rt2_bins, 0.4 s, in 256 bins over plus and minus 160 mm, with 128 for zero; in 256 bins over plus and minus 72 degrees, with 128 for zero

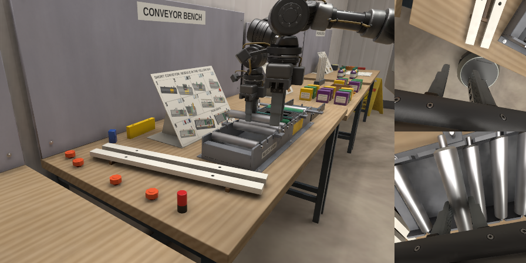R 544 11 947, -1 0 -100, -19 -98 0, 29. L 410 340 1046, 0 0 -100, 1 -100 0, 39. Base. Camera 329 946 1214, 39 -86 -33, -91 -42 1

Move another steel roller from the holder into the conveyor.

0 130 136 117 128 128 128 255 128 128 128 128 128 128 165 128 128 128
